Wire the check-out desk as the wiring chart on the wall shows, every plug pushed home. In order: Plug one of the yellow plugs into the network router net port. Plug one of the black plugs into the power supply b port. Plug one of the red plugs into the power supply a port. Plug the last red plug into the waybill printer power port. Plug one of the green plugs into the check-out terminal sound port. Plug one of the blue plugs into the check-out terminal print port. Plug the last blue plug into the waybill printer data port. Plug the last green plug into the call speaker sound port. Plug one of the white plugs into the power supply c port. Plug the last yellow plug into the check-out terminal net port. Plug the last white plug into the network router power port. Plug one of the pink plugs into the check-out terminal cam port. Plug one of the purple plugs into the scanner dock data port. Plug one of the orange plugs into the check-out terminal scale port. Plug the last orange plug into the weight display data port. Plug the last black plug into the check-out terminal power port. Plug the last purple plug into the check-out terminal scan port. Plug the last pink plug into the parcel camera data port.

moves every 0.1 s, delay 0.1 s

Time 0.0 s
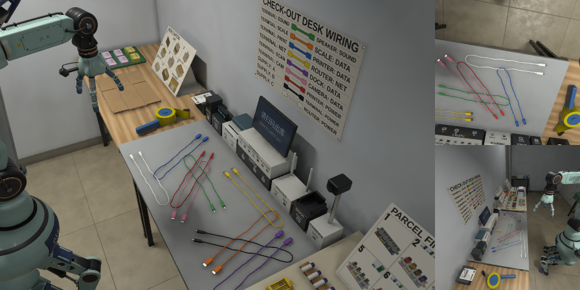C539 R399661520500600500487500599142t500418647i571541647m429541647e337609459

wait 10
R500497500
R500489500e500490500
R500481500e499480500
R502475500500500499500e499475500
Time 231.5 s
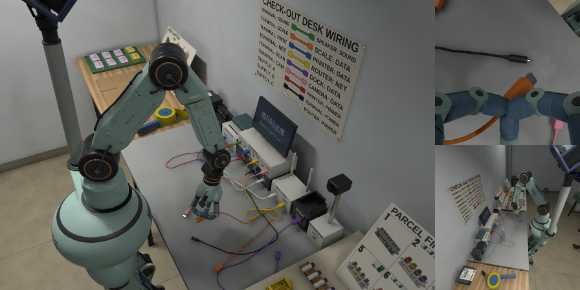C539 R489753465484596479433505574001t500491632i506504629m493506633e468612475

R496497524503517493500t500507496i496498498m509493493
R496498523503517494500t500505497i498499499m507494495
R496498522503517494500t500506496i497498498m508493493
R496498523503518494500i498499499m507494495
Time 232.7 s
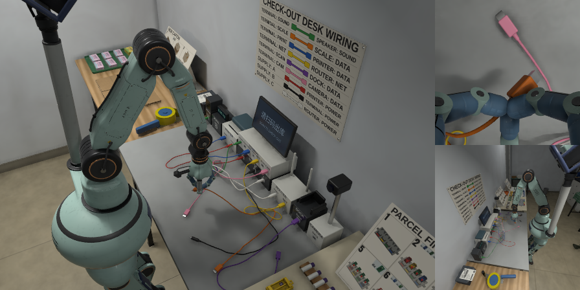C539 R485751496501600499509501600001t500492633i507504630m493506633e457606485

R497499522505517497500
R497499521505517498500i497498498m508493494
R497499522505518497500
R497499522505517497500
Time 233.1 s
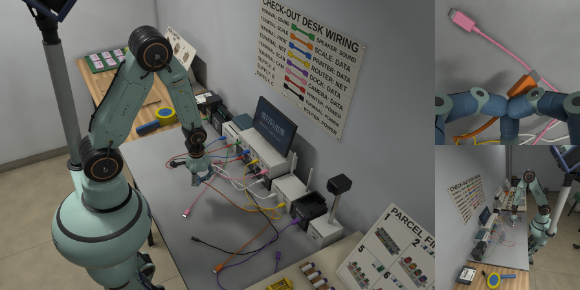C539 R484750506506600505536494593001t500492633i507504630m493506633e454605489

R496498522505517498500
R496498523506517498500
R496498523506517498500
R496498524506518498500
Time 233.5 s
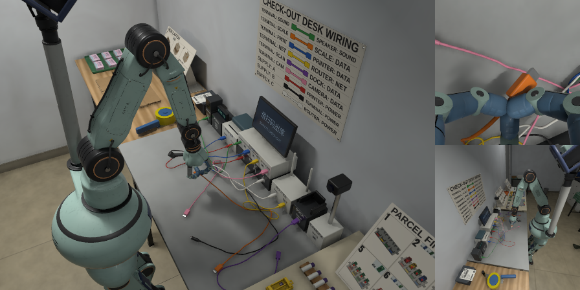C539 R482750515512599510559485580000t500492633i507503630m494506634e451605492

R497497524506517499500
R497496525506517499500
R497496525507517499500
R497497526507517499500
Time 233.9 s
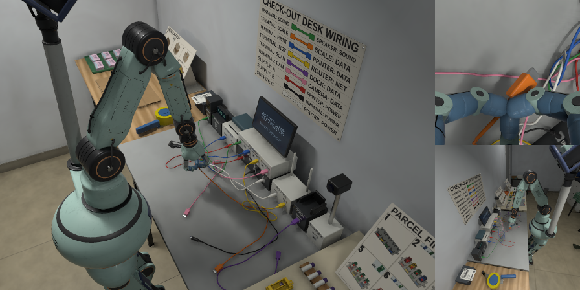C539 R481749526517597515577477559000t500492633i507503630m494506634e449605497

R497497526508517499500
R497496526508517499500
R498496526508516499500
R502497525509516499500
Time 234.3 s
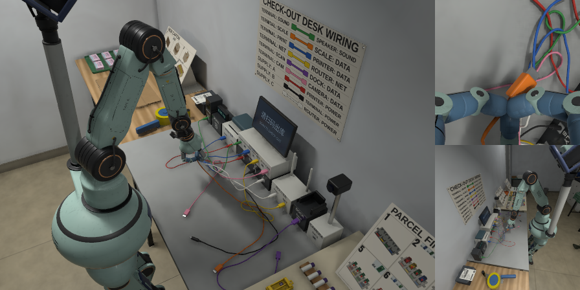C539 R480748537523595520589471534000t500492633i507503630m494506634e446606501

R506497522509516500500
R511496517508517500500
R516496512507517499500
R518496507507517499500
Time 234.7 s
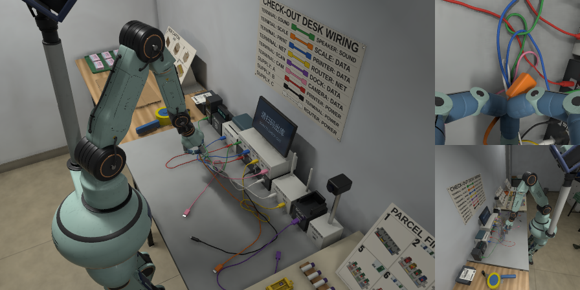C539 R484747546530592525594468507000t500492633i507503630m494506634e446607505

R519497505507517499500
R519497502507517499500
R520498501507517499500
R521498501507517499500
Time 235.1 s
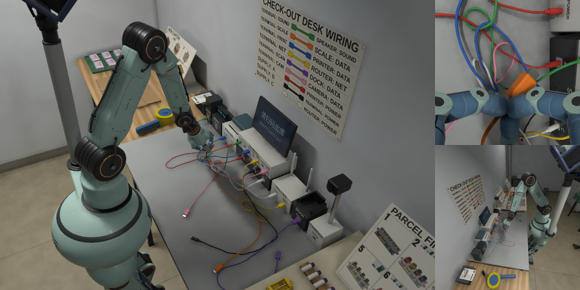C539 R492745547537589526592467479000t500492633i507503630m494506634e447608505

R522499501506517499500
R524500502507517499500
R524502503507517499500
R523506505507516499500
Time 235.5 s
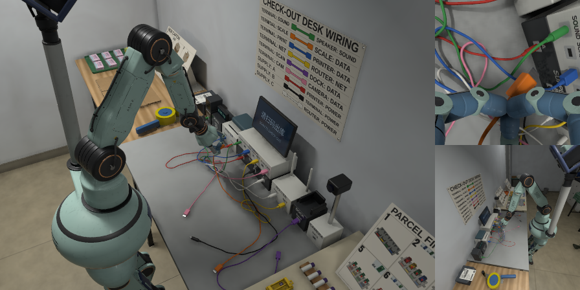C539 R503745548545586524583470453000t500492633i507503630m494506634e451611506

R522510506506514500500
R520514508504510500500
R519514509503507500500
R517510509502504500500
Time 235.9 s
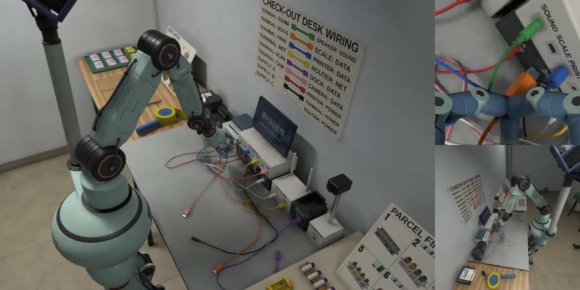C539 R512750551549584522572475436000t500492633i507503630m494506634e456616510

R513505508
R507502505500500499500
hold
hold
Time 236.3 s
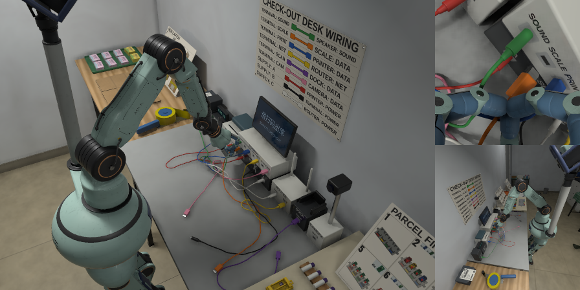C539 R517752553550584522570475434000t500492633i507503630m494506634e460621513

hold
R503500501499503502500
R505500503498506504500
R505500504497507505500
R504499504497507505500
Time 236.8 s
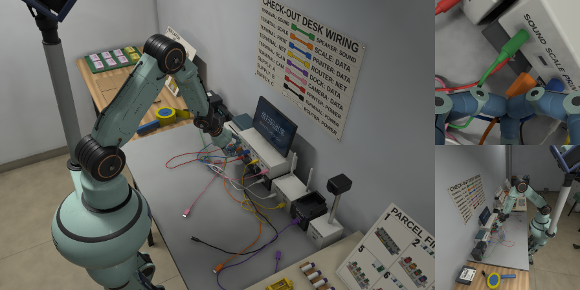C539 R518752554548586518568476431000t500492633i507503630m494506634e460621513

R502500503
hold
R500500499500500501500
hold
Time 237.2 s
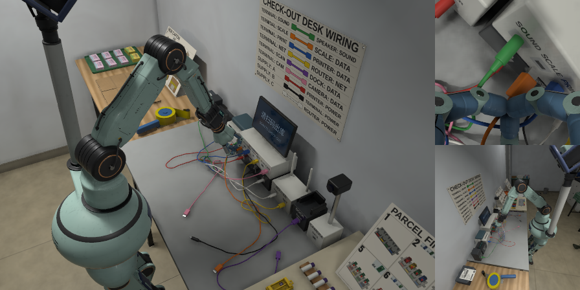C539 R519752555546588513565477427000t500492633i507503630m494506634e460622514

R500500500
hold
R501500501500501500500
R502500501
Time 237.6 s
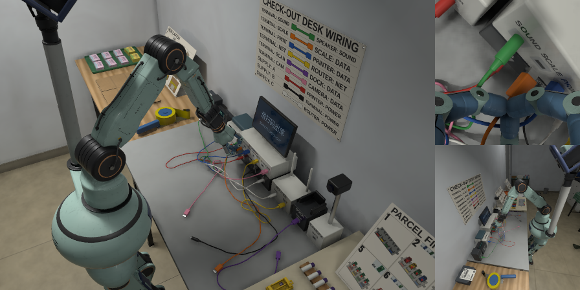C539 R519752555545588513565478427000t500492633i507503630m494506634e460622514

R503500502500501500500
R504500502
R505500503
R505500502
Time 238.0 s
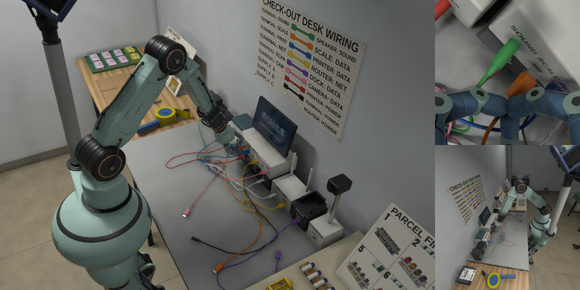C539 R520752555545588513564478427000t500492633i507503630m494506634e460623514

R504500502
R505500503
R506500504t500506496i495498497m508493493
R506499504t500507496m509492492
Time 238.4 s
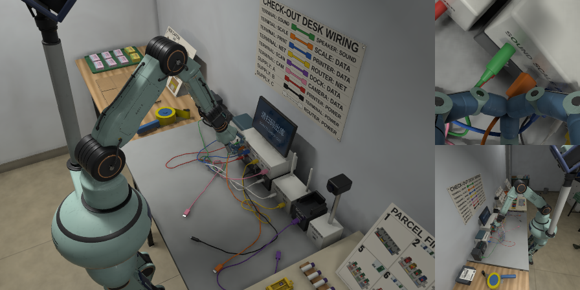C539 R522752556545589513564478427000t500492633i507503630m494506634e461623515

R507500504t500508495i494497496
R508500504
R509501504m510493491
R508501504
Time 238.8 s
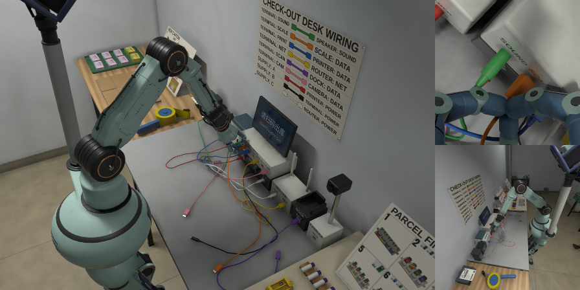C539 R523752557545589513564478427000t500491633i506503630m493505634e461624515

R507500504
hold
hold
R501501501
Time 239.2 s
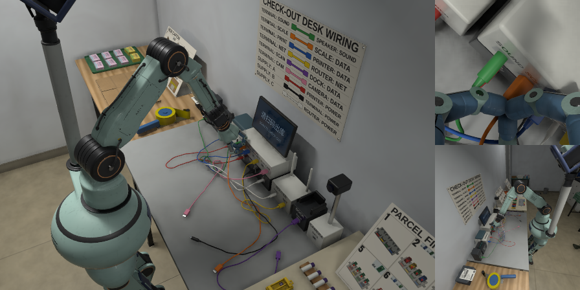C539 R524752557545589513564478427001t500491633i505503630m491505633e462624515

hold
hold
hold
hold
hold
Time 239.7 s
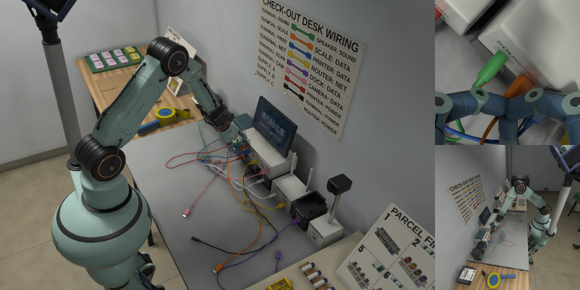C539 R524752557545588513564478427001t500491633i506503630m492506634e462624515

R500501501t500507495i496498497m511493492
R499501500t500503497i500500499m506496495
R497501499t500496499i505503502m499500498
R496500498t500493500i507504503m495502499
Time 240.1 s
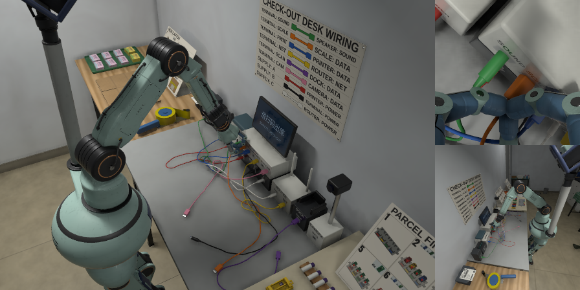C539 R523752557545588513564478426001t500492633i506504630m492506634e461624515

R494499497t500493500m494501499
R493497497t500494501m494502501
R493492496t500496500m498501500
R491487495t500499500
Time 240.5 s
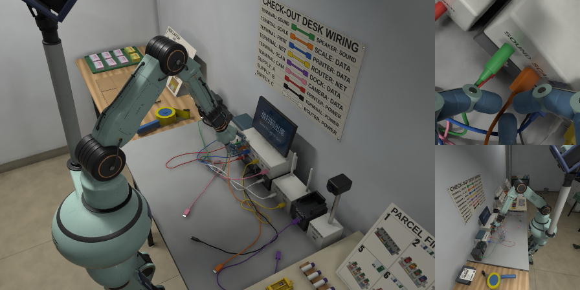C539 R521752556545588513564478426013t500485632i512507633m487507632e460623514

R487483493t500501500
R483481491
R479483488
R477487487
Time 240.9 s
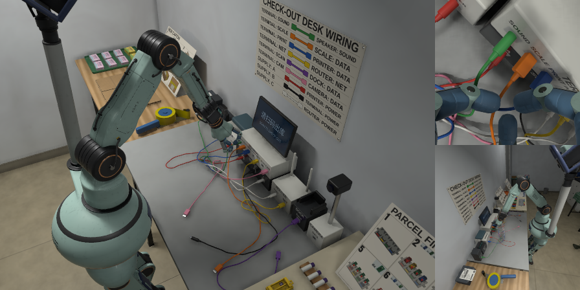C539 R516744553545588513564478427015t500484633i513507633m487508632e455616510

R478491489
R482493491500500500500
R490496494
hold
